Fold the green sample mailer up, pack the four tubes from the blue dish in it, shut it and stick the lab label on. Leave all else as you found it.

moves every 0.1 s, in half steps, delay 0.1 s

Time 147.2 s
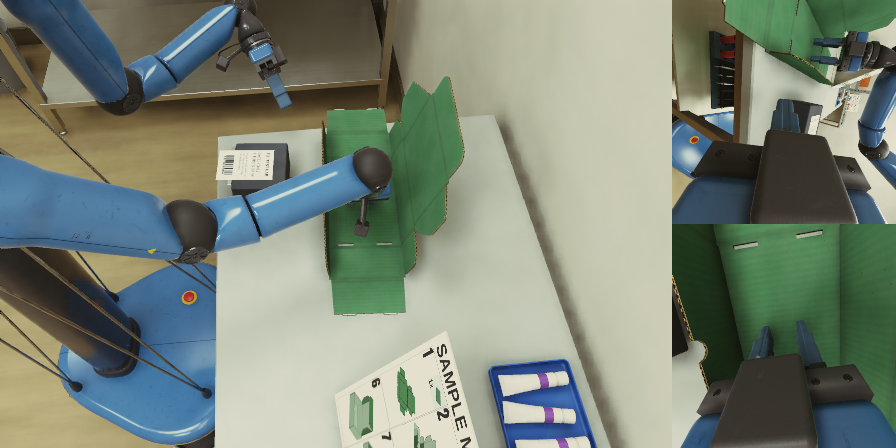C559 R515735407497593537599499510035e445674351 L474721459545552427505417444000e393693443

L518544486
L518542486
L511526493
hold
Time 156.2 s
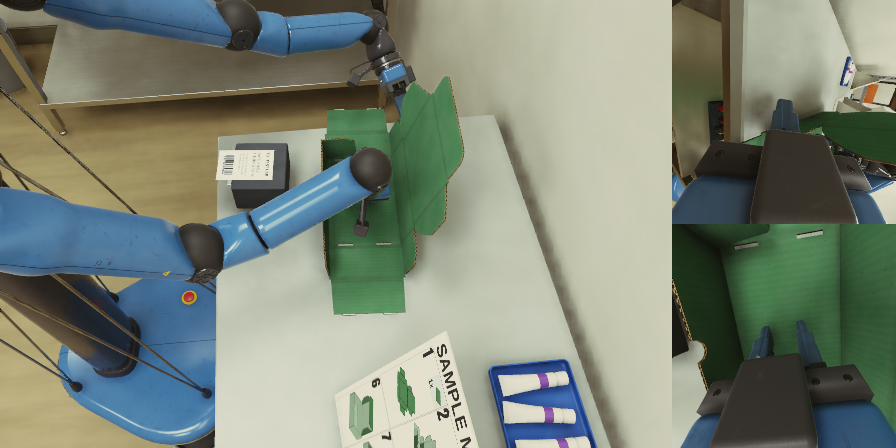C559 R514735407497593537600500510035e446691351 L544730453540557428503421438000e453670465

L486500484
L462496498
L451492503
L452492499
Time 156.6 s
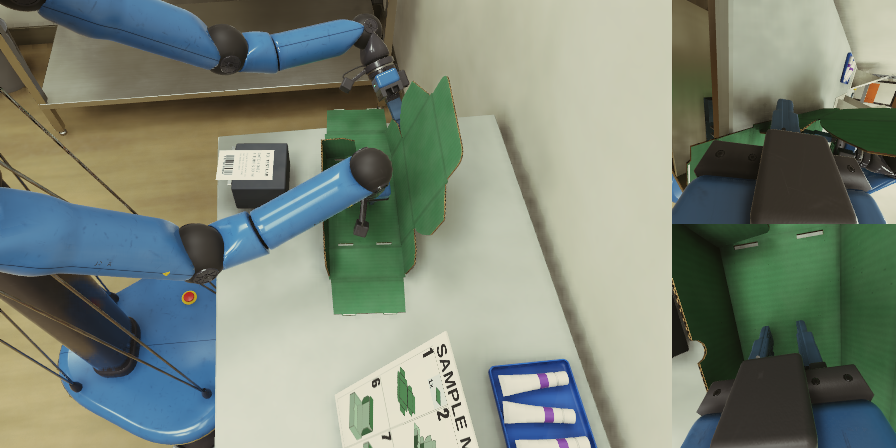C559 R514735407497593537600500510035e446691351 L539728450540558429503422438000e445681460

L459492492
L465494486
L470494483
L472494479
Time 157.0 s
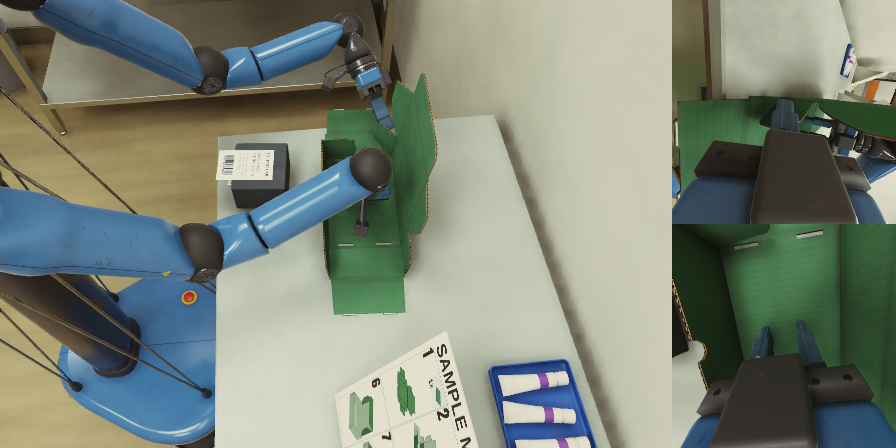C559 R514735407497593537600500510035e446691351 L529726447540558429503422438000e433694456

L477494471
L482496464
L490500459
L496502457
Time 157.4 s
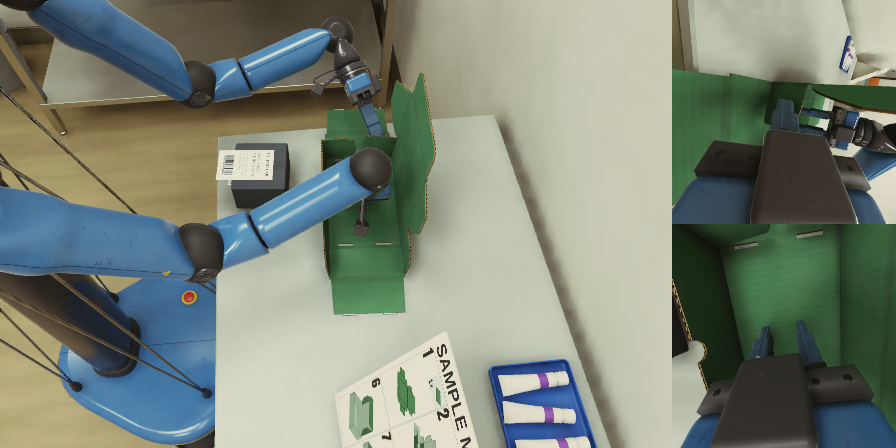C559 R514735407497593537600500510035e446691351 L524724441540558429503422438000e428698452

L502502460
L508504463
L513506467
L515506475
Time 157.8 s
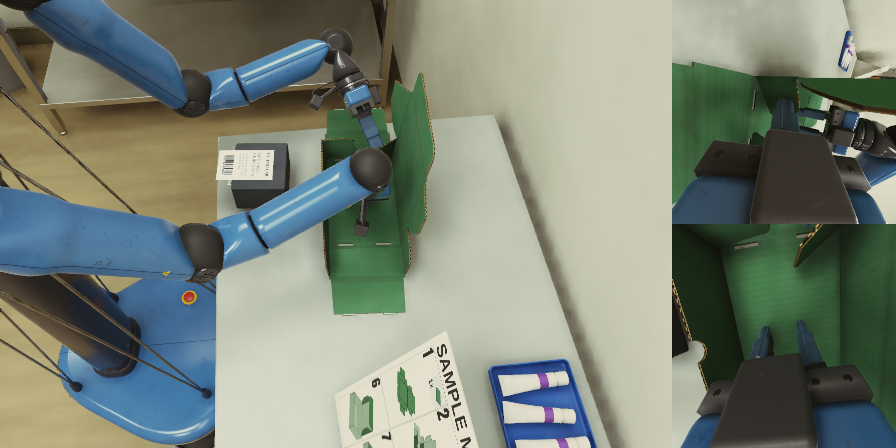C559 R514735407497593537600500510035e446691351 L524724432540557429503421438000e426700448

L509504487
L507504495
hold
hold
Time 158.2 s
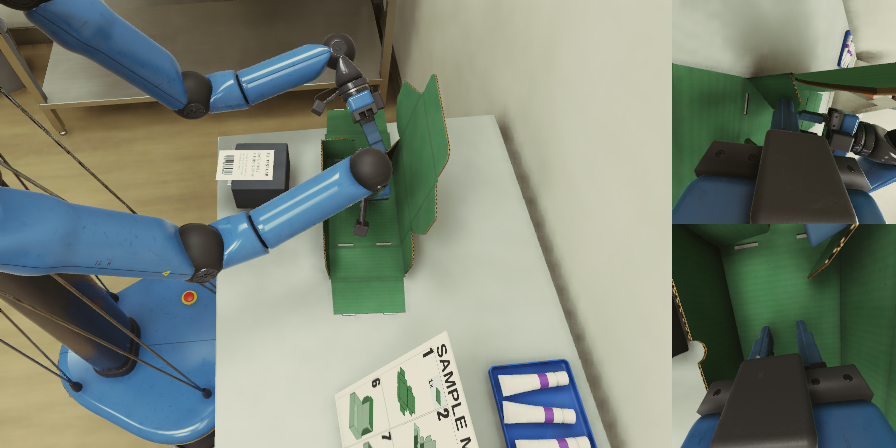C559 R514735407497593537600499510035e446691351 L526725429540557429503421438000e427700447

R500522502 L493502531
L484500561500502500500
L491502563
L504504555
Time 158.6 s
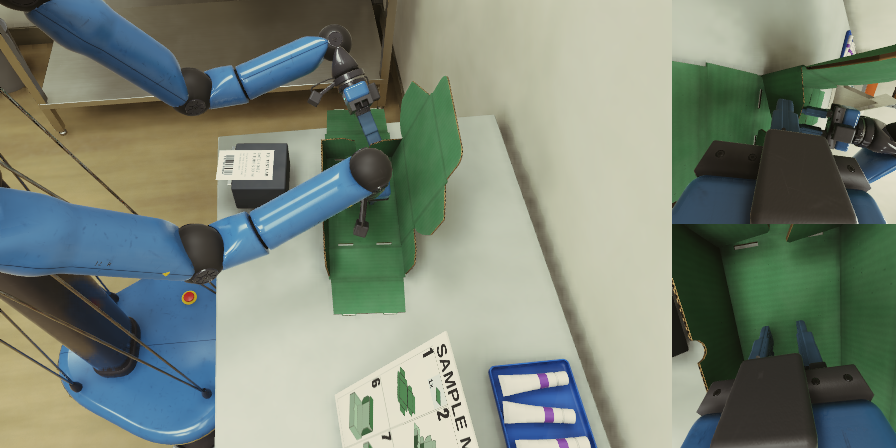C559 R514735407497593537600499510035e446692351 L523724437540557428502421438000e426699449

L509506551500500500500
L507504551
L498502554
L490500557
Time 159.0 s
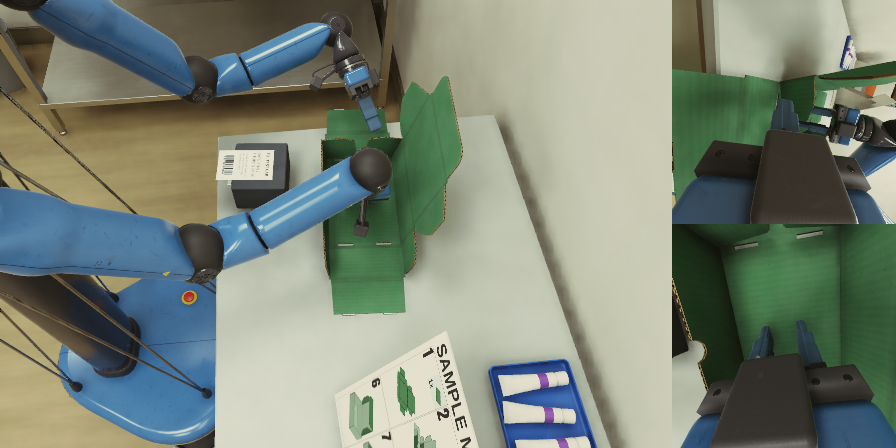C559 R514735407497593537600499510035e446692351 L523725448540557428501421439000e429697455

L484500559
L484500553
L493500533
hold
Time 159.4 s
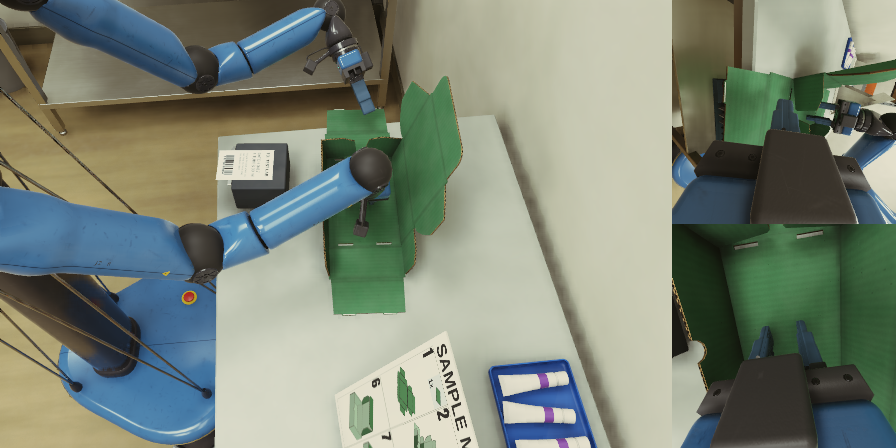C559 R514735407497593537600499510035e446692351 L520724460540557428502421438000e429695460

hold
hold
L496510522494500501500
L487516543488502503500
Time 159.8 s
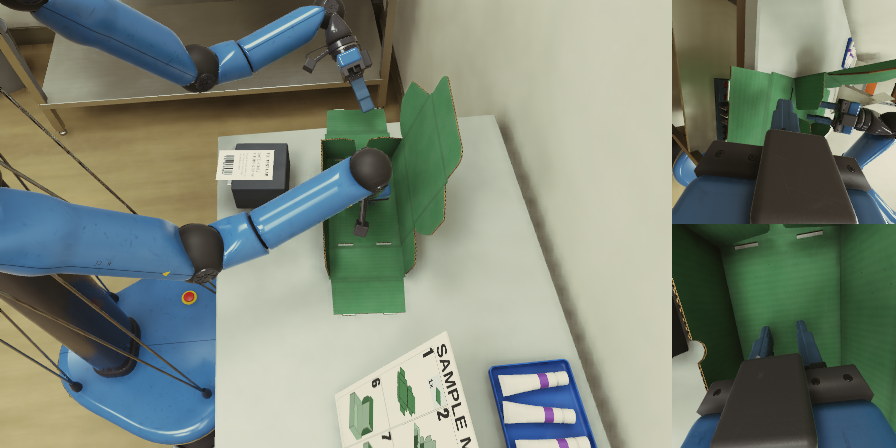C559 R514735407497593537600499510035e446692351 L519725462540556427502420440000e429694462

L484520553486502503500
L487518551484502502500
L485520549484502502500
L485520547488502501500
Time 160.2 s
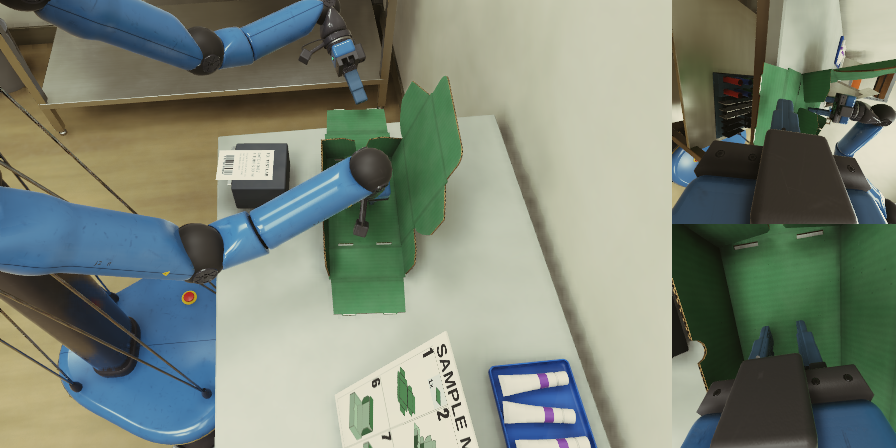C559 R514735407497593537600499510035e446692351 L516728472538548421502414449000e431690468

L489530531494500501500
L494540516498500502500
L499548510
L501548508
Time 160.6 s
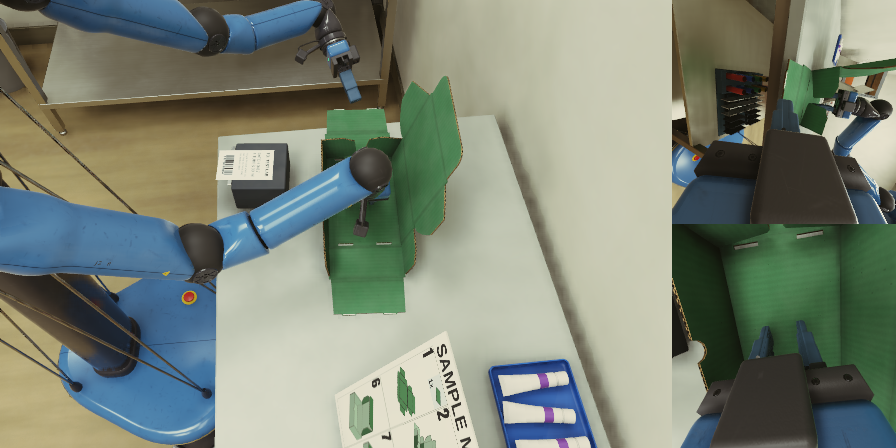C559 R514735407497593537600499510035e446692351 L513735477537544418502412453000e434683476

L501548492e517478512
L502546476
L505534466
R500520502 L506518464
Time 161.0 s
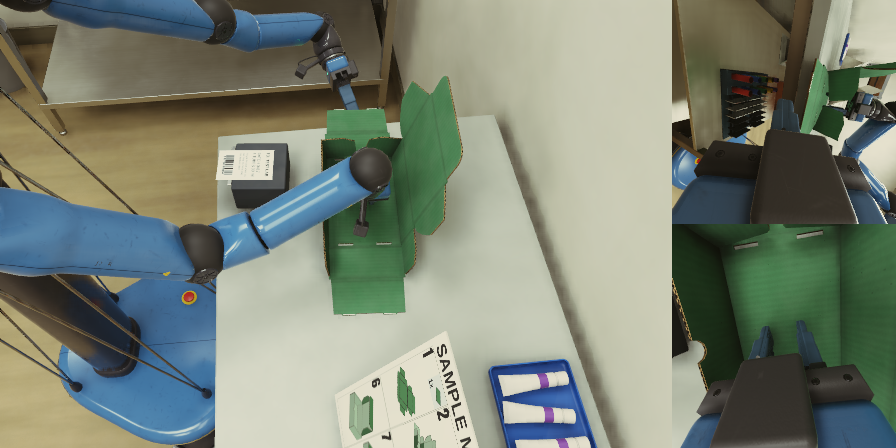C559 R514735407497593537600499510035e446692351 L512744474537544419502412453000e438678478

L504514462
L504510466
L504502478
L503490492
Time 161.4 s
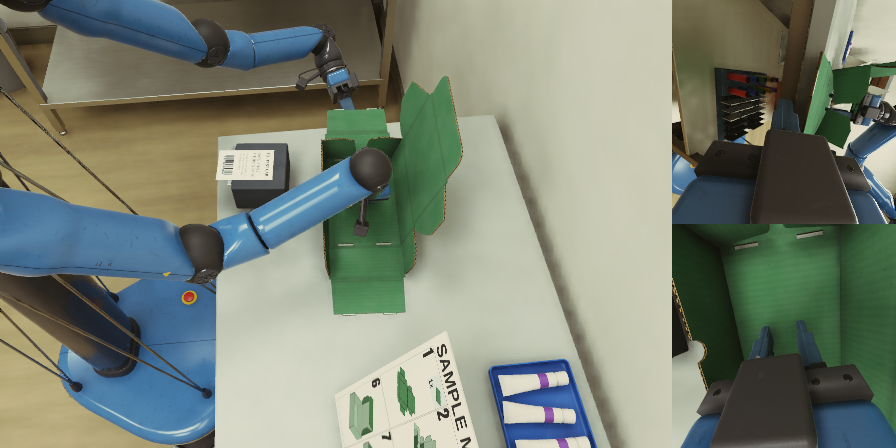C559 R514735407497593537600499510035e446692351 L513746466537545419502412452000e433688470

L502470500
L502452504
L502444502
L502442496498500500514
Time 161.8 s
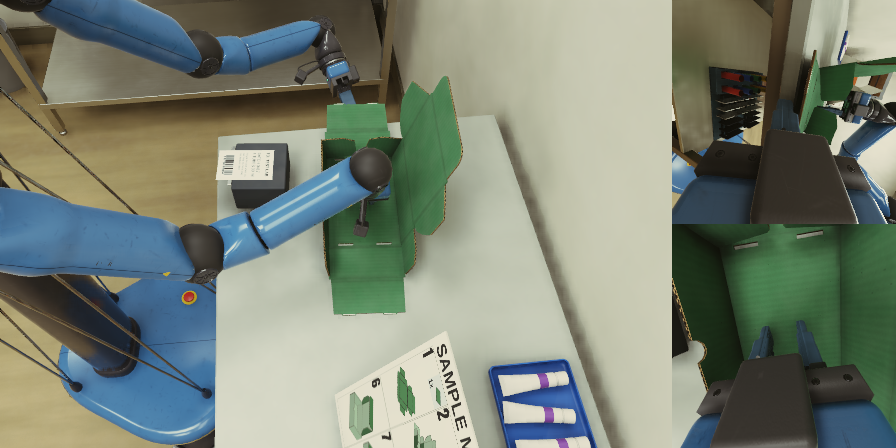C559 R514735407497593537600499510035e446692351 L513738466537545419502412452000e430691468

L505444488498500500510
L506448483500500500523
L504456480
L504468482498500500523
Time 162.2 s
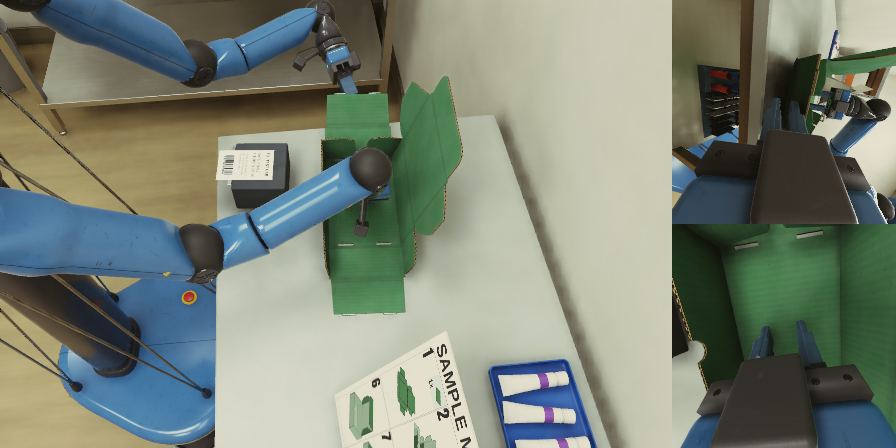C559 R514735407497593537600499510035e446692351 L513724463538545419502412452015e426695464

L504476482
L504480478498502500520
L504482476
L505484474500500500514
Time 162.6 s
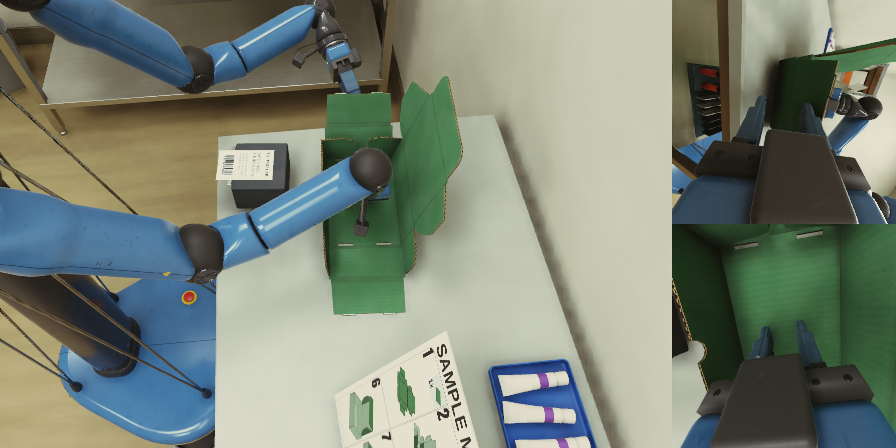C559 R514735407497593537600499510035e446692351 L513719458537545419502412452049e425697461

L505488472
L505490470498500500511
L505496468
L505498468500500502503
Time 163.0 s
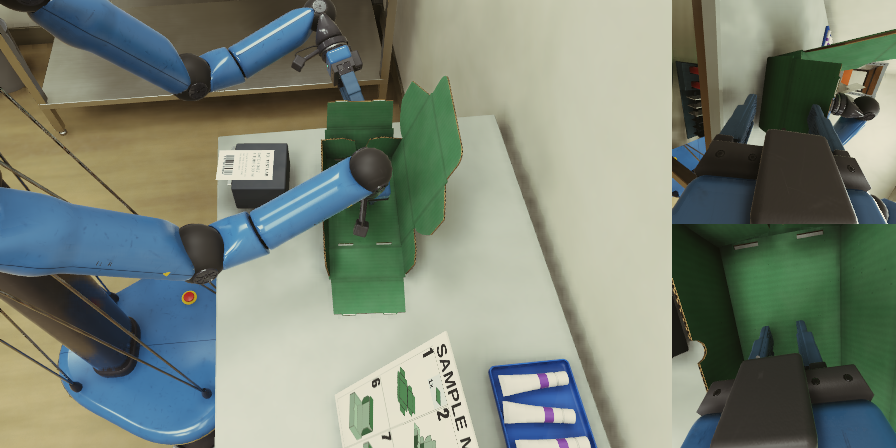C559 R514735407497593537600499510035e446692351 L513716451538544419502412453073e424699457

L505502468500500502500
L505504470
L505506472
L505504474
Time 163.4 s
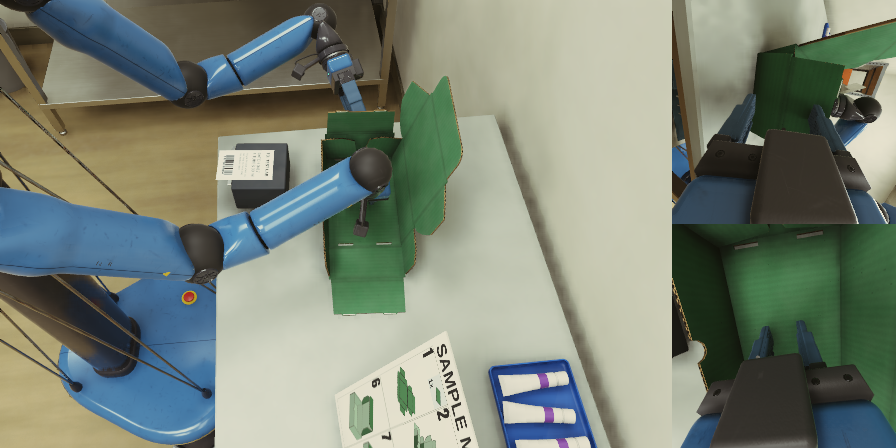C559 R514735407497593537600499510035e446692351 L514716445537545419502412453076e423700455

L503504486
L502504496
hold
hold
L503502488
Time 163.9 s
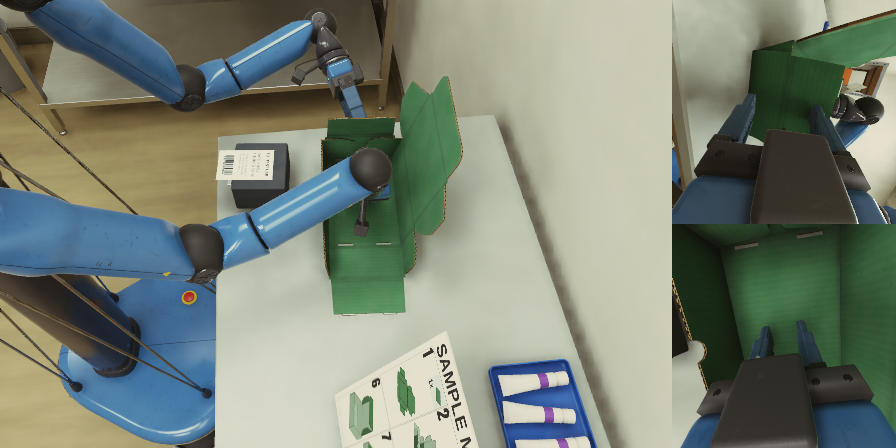C559 R514735407497593537600499510035e446692351 L514716442538545419502412453076e422701453

L502502476
L503504474
L502506478500502500500
L504510480
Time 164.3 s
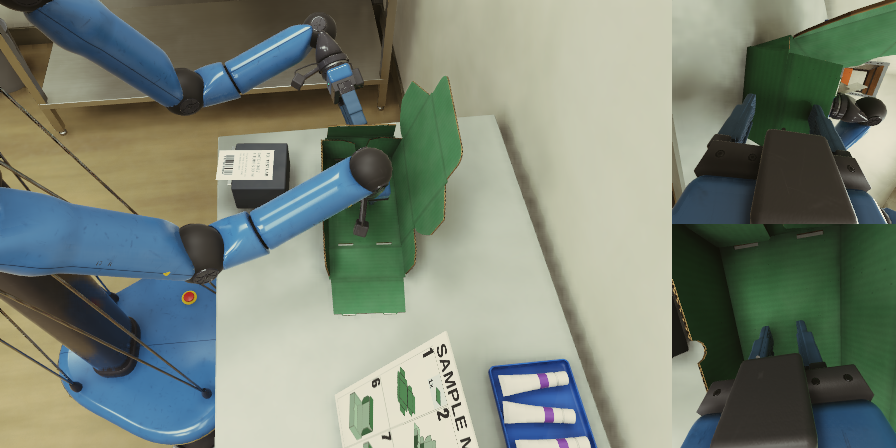C559 R514735407497593537600499510035e446692351 L514717438538545419502412453076e421702451

L504512480500504500503
L504514482502504502503
L504514484506506505495
L503514490514506505500
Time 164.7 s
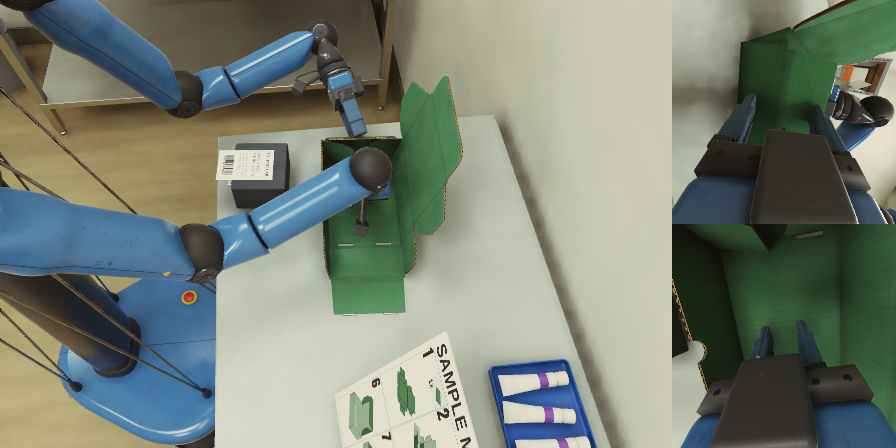C559 R514735407497593537600499510035e446692351 L514719434535546418502412452079e422702449

L505514494524506504489
L504514496526506505500
L502512496524504504484
L502512496524504504500
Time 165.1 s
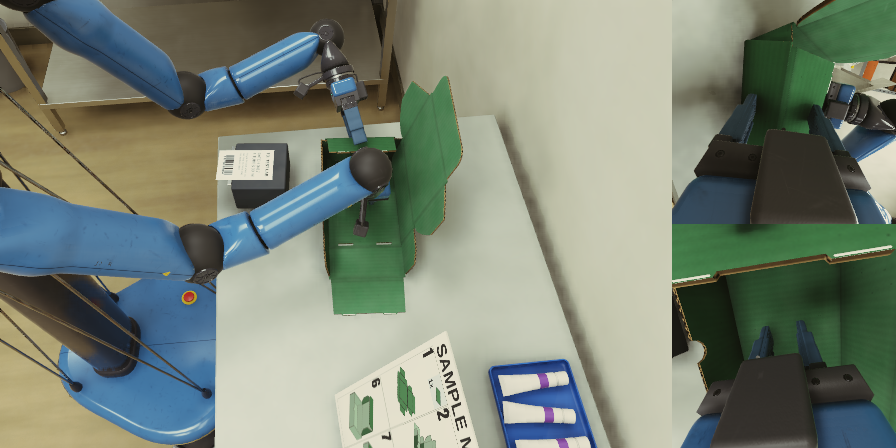C559 R514735407497593537600499510035e446692351 L514720433530557424502420440070e424701448

L503512494523504506495
L502514496521504506500
L505514494521504506495
L504516496523504506496
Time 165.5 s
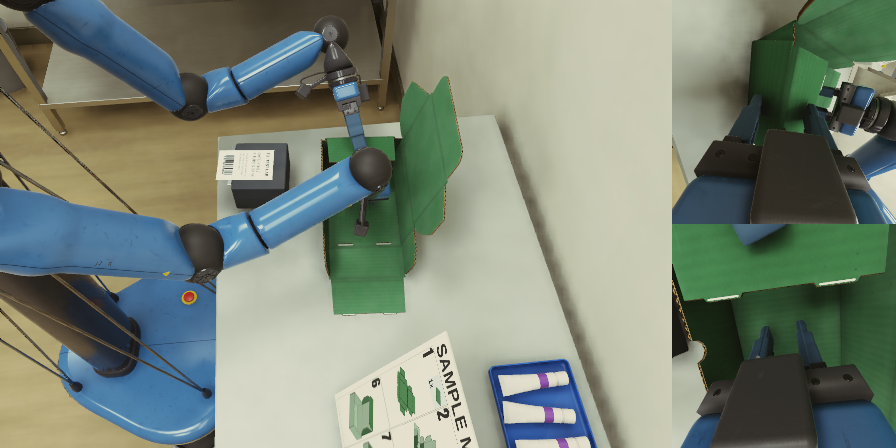C559 R514735407497593537600499510035e446692351 L514722432526571434503431427060e426701447

L504518496521504506500
L502518496514502503500
R502522502
hold
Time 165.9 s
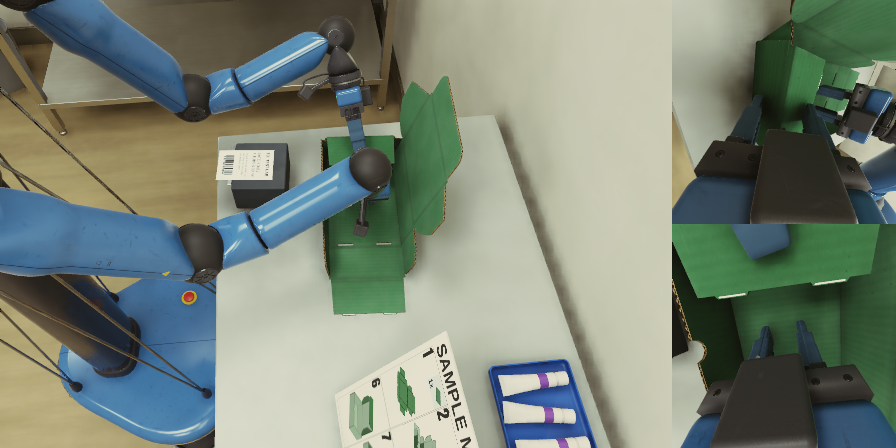C559 R514735407497593537600499510035e446692351 L514723432522580444503442418058e428700445

hold
hold
hold
L504510498494498499505
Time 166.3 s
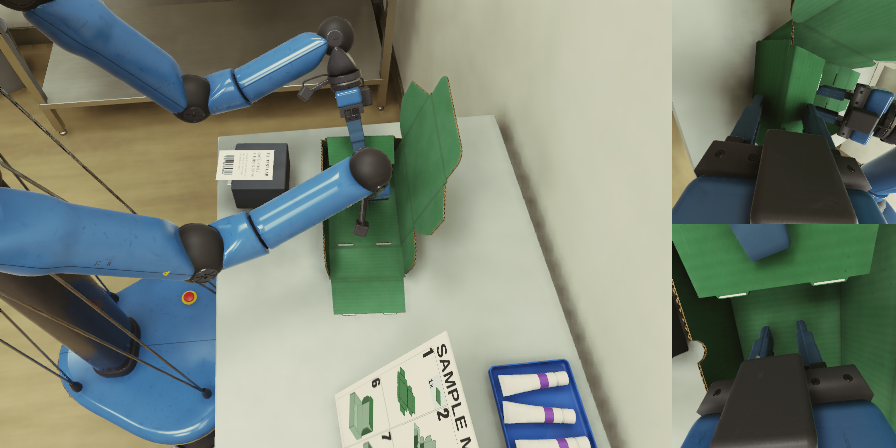C559 R514735407497593537600499510035e446692351 L514723432523580444503442418057e428700445

L504506500488498499504
L502504500484498496500
L502502498484496496506
L504498500484496496500
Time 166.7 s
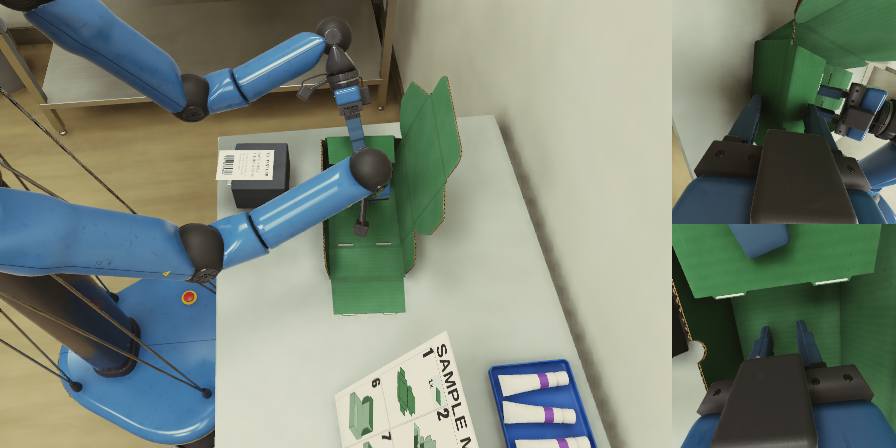C559 R514735407497593537600499510035e446692351 L514723432525575439502436423062e426701446

L504498500482496496500
hold
R500520502 L504502498
hold
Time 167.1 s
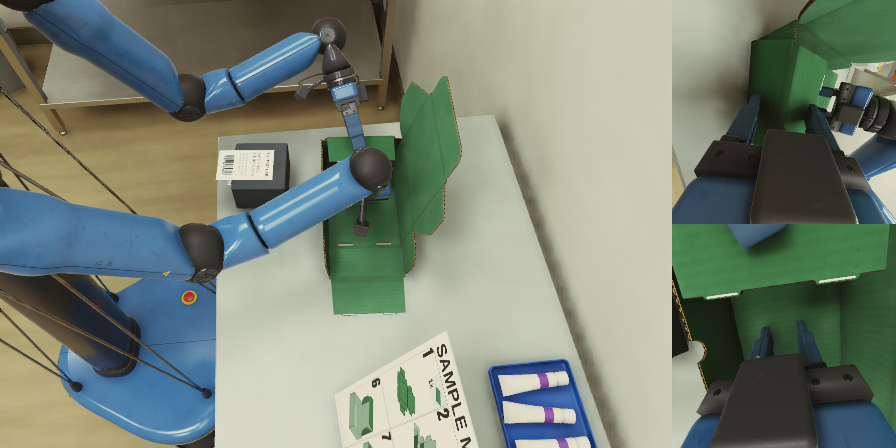C559 R514735407497593537600499510035e446692351 L514722432529568432503429430064e424701447

hold
L504502498498500500500
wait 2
R500490498500500500505
R501458494500500500510
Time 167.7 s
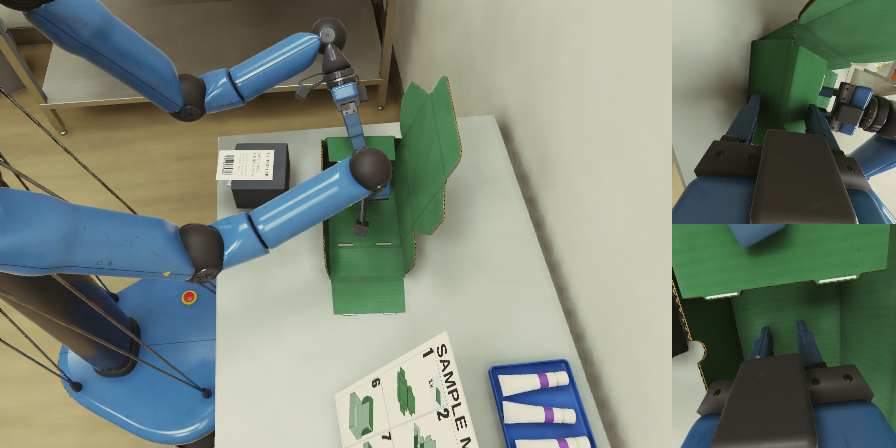C559 R514735407497593537600499510035e446692351 L514722432529568432502429430064e424701447

R503432492
R501426488500500498514
R509432489499502490500
R517436490496502481504
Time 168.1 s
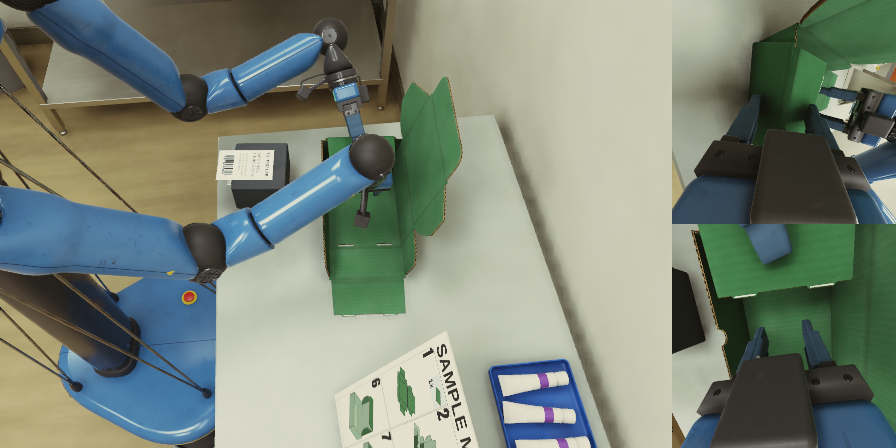C559 R515722405498593536600498510049e447691351 L514722432528567432503428430064e424701447

R521440492494504477500
R525440493495504475505
R525440491495504475500
R523438490494504477504
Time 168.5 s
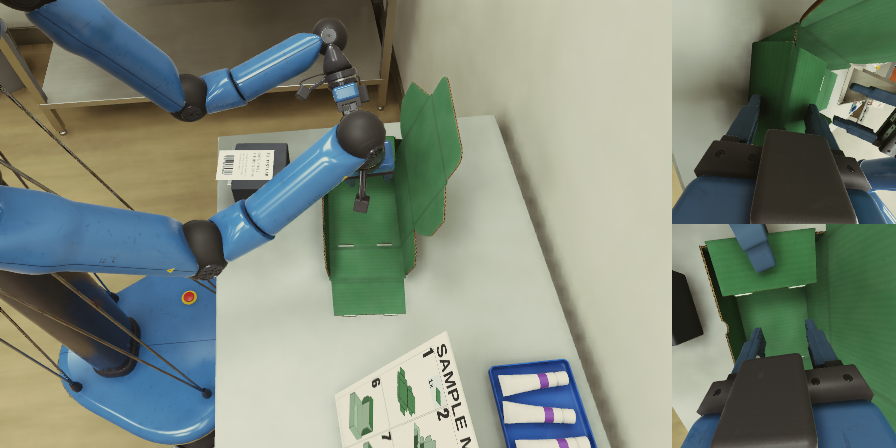C559 R519710403514593533598483507058e447690352 L514722432528567432503428431064e424701447

R523436490494504477500
R523436490493504475504
R523438488493504475500
R523438488494504477504
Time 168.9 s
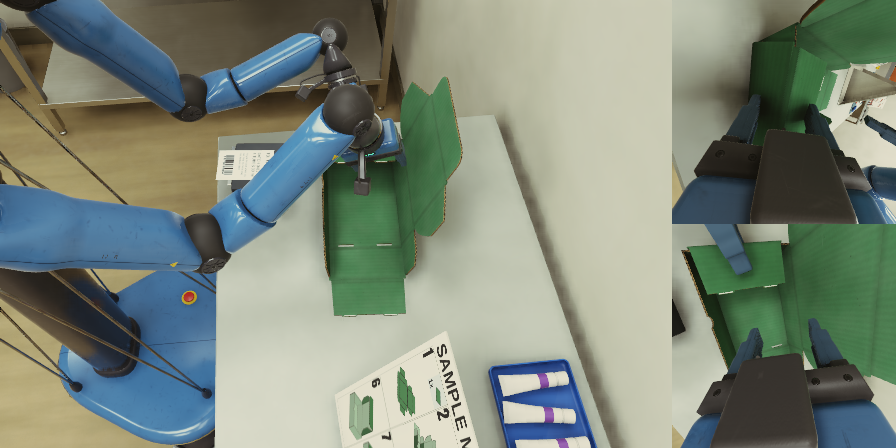C559 R525694401534590527593463506066e449688355 L514722432528567432503428431064e424701447

R523438490494506477500
R525440493494504477500
R536446500497502486500
R552452507
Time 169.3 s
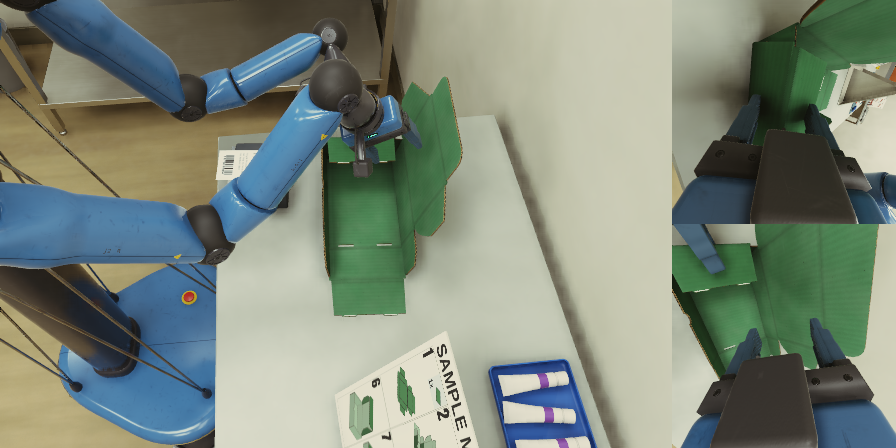C559 R531680399549584523586449505070e452684357 L514722432528567432503428431064e424701447

R559456510
R559456512
R557456510
R554460508
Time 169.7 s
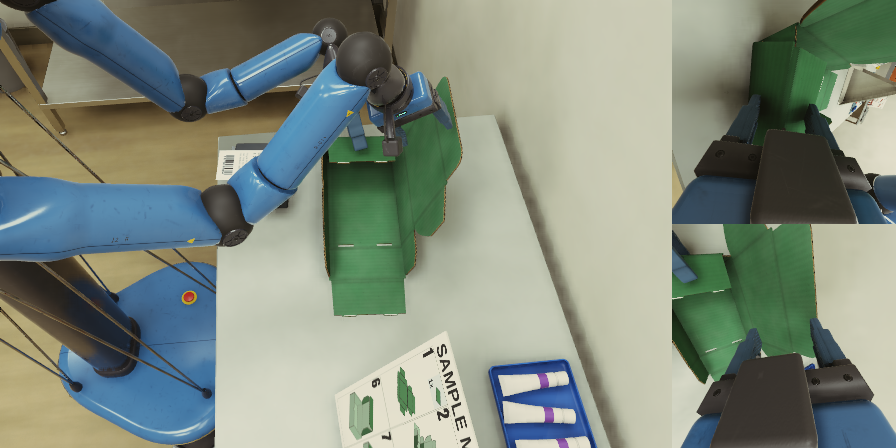C559 R543670401549584522586449504070e462671360 L514722432528567432503428431064e424701447

R538494506500500498500
R522532504
R516552502
R514548501
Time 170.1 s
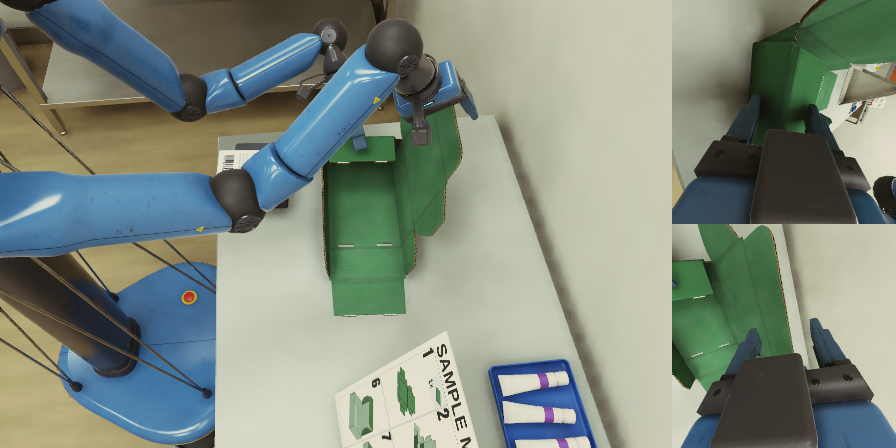C559 R551672402550584522585448504070e463669360 L514722432528567432503428431064e424701447

R508530501
hold
hold
hold
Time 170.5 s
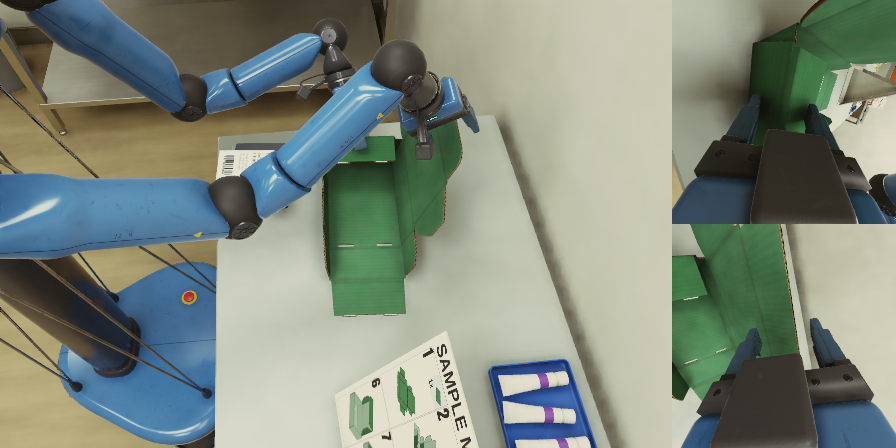C559 R553677403550584522585448504070e463671359 L514722432528567432503428430064e424701447

hold
R488510499500502500500
R474516497
R454506497
R440492498
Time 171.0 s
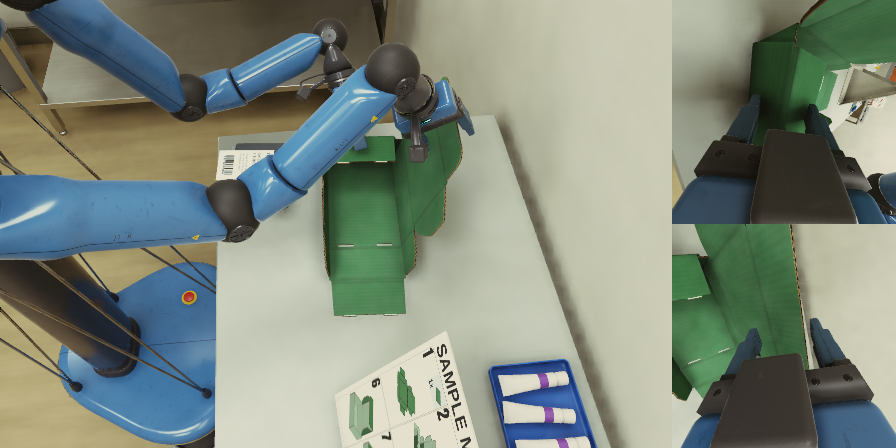C559 R549679402550584522585448504070e459675359 L514722432528567432503428431064e424701447

R436490497
R440494498
R440498500
R440500500
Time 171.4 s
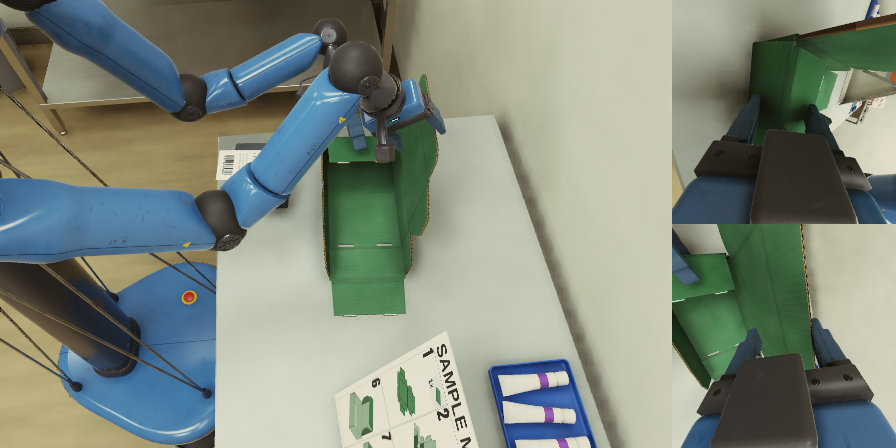C559 R535677402551583522585447503070e453682359 L514722432528567432503428430064e424701447

R450502499
R464502498
R482502500
hold
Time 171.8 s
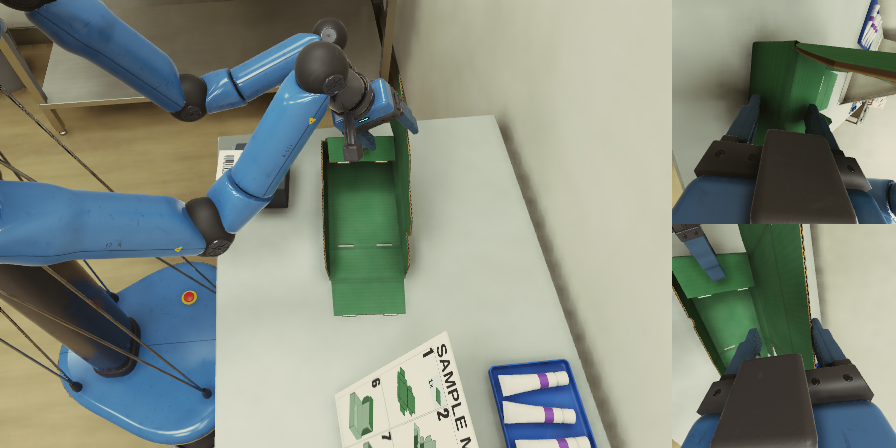C559 R526677401551583522585447503070e449685359 L514722432528567432503428430064e424701447

hold
L500502500502500500497
L500506498510502503500
L500510496517506506505
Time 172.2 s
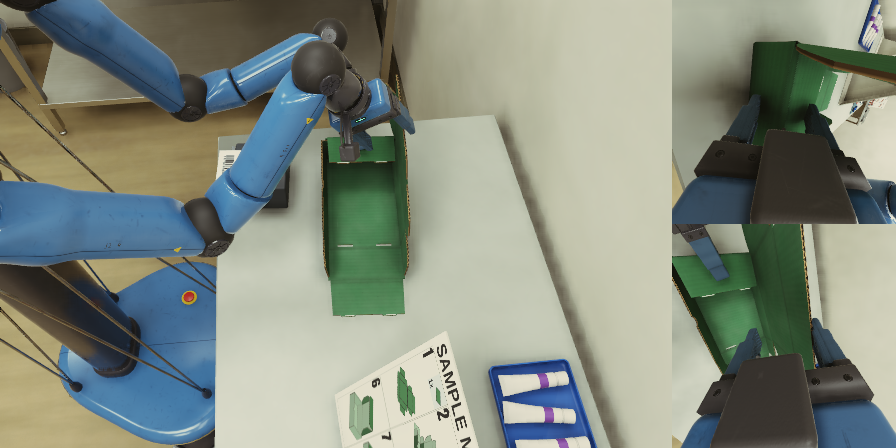C559 R525677401550584522585448504070e449686359 L514723432527569433503430428062e425701446

L500510498519506506500
L498510498517504506495
L500510498518502504496
L500510498518502504496
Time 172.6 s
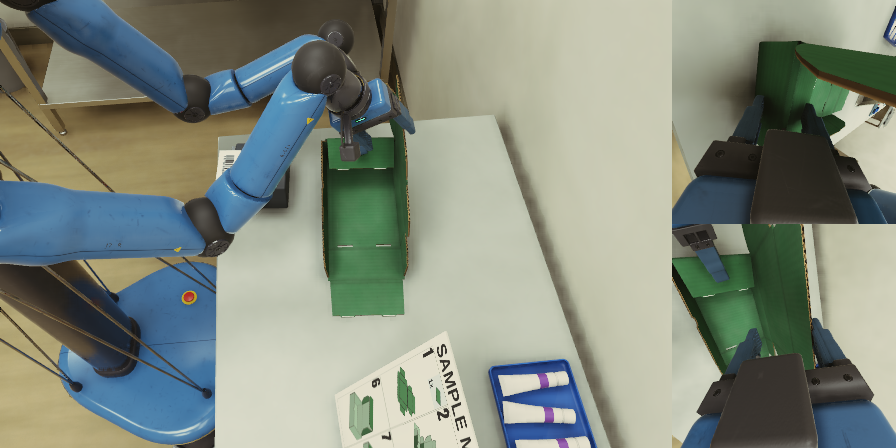C559 R525677401550584522585448504070e449686360 L514724431523578442503440420054e427700445

L500508500520502504497
L500508500519502506493
L500510500517502506500
L500510502518502504492
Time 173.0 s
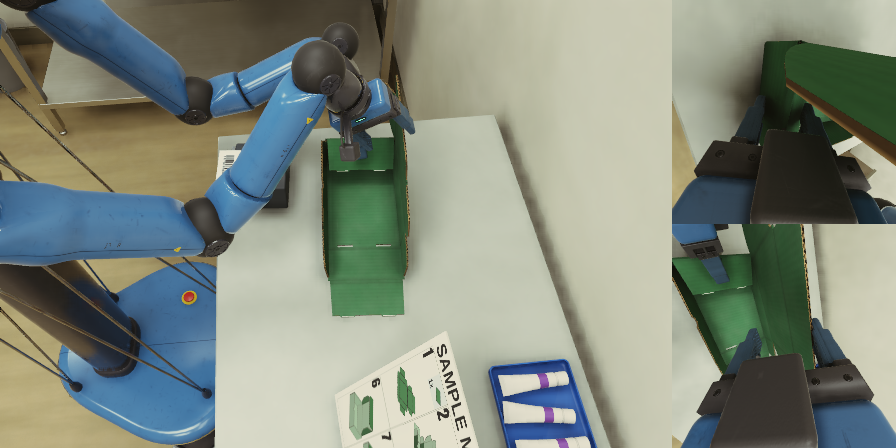C559 R525677401550584522585448504070e449686359 L514726431518587454503453412049e429699442

L500510502520502504500
L500510502520502504492
L500510504517502506494
L500508502517502506496
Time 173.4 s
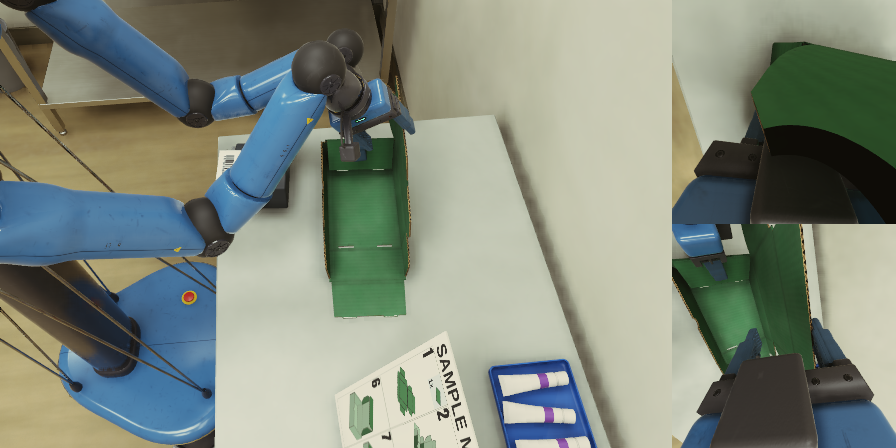C559 R525677401550584522585448504070e449686359 L514728432515593465503464407035e430699441

L500508504518500504497
L502508504518500504492
L501508506516502504500
L499508506516502504490
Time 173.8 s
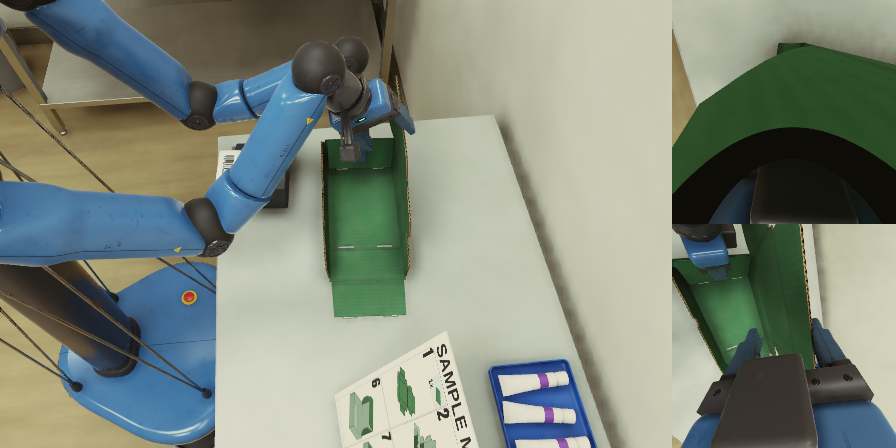C559 R525677401550584522585448504070e449686359 L514730432511597477504477403032e432698438

L499508506516500504500
L498510504514500503500
L498510504508500503500
hold
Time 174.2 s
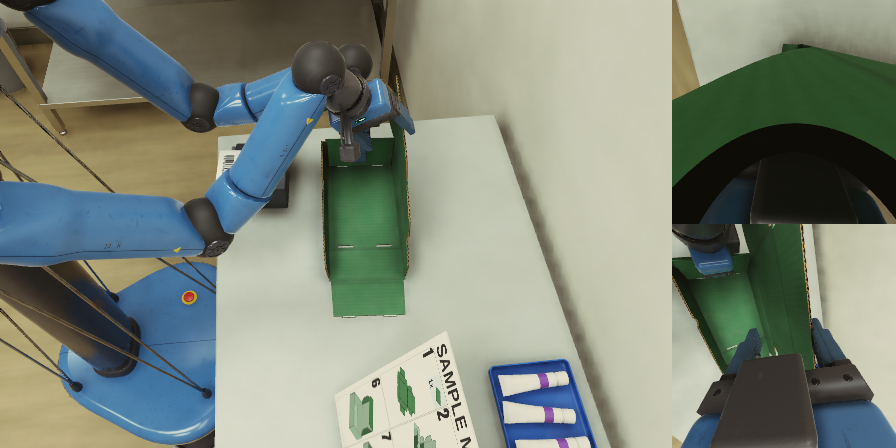C559 R525677401550584522585448504070e449686359 L514730433509599487504487401024e433697436

L500506504
hold
hold
hold
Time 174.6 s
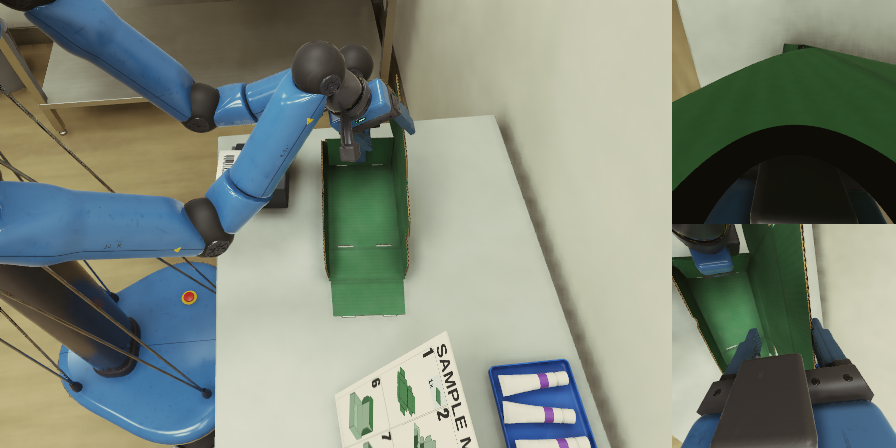C559 R525677401550584522585448504070e449686359 L514731433508599487504487401023e433697436

L500502504506500501493
L499502506510500503490
L499502506512500503500
L500504504512500501490
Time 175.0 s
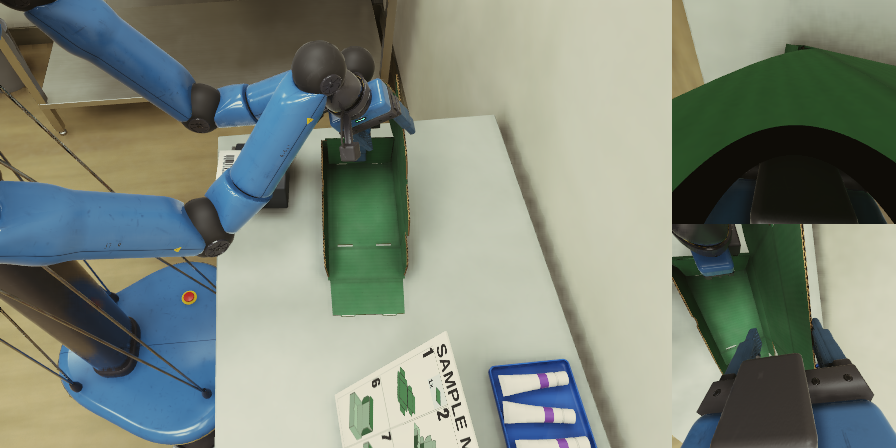C559 R525677401550584522585448504070e449686360 L514731434507600493504493400017e434697435

L500504504512500499500
L500504504510500499500
L500504504508500501500
L500504502504500500494
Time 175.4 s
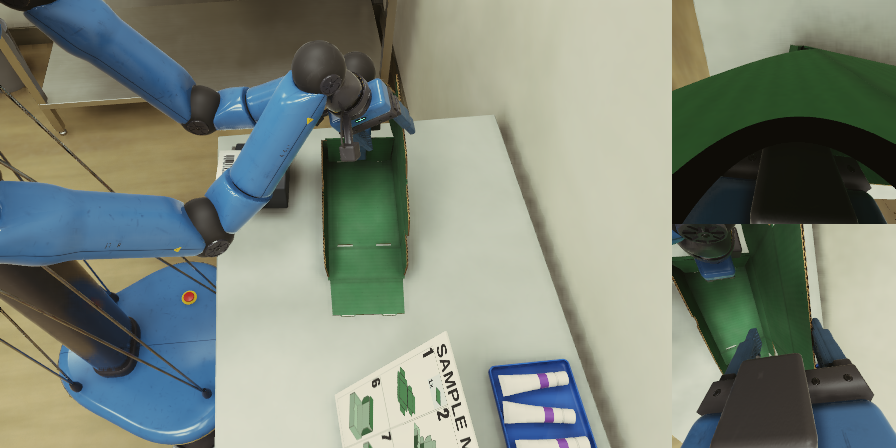C559 R525677401550584522585448504070e449686359 L514731435507600500504500400014e434697434

L500504502502500500504
L500504502500500500490
hold
hold
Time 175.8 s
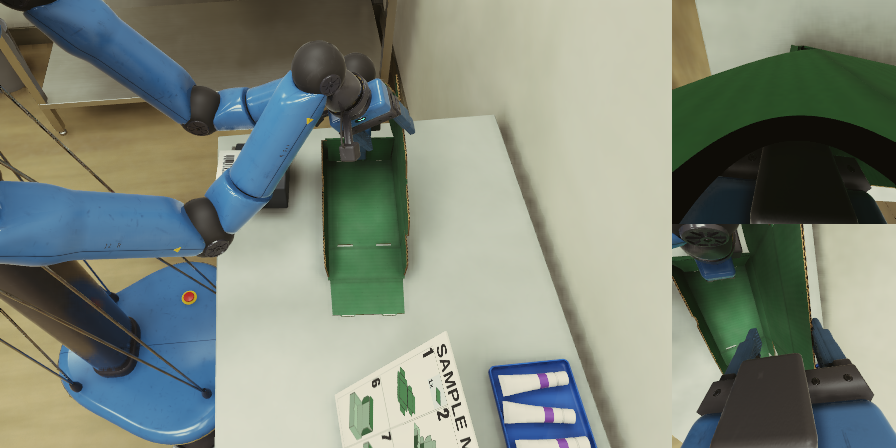C559 R525677401550584522585448504070e449686359 L514731435507600500504500400014e434697434

hold
hold
hold
hold
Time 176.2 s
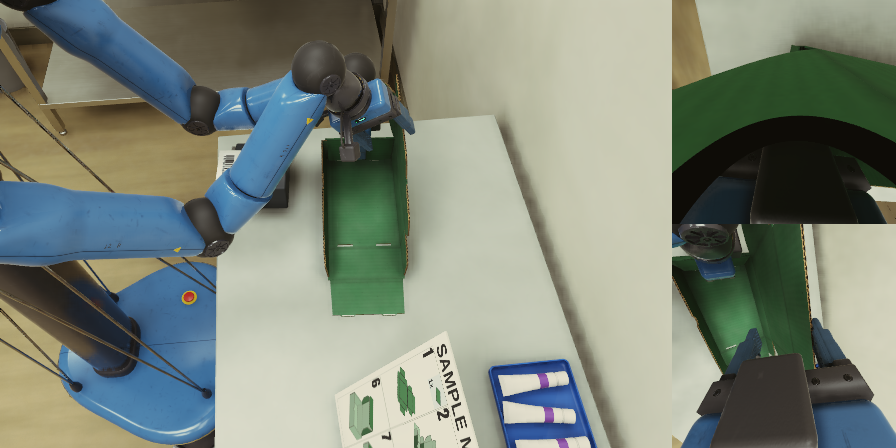C559 R525677401550584522585448504070e449686359 L514732435507600500504500400013e434697434

hold
hold
hold
L500502500
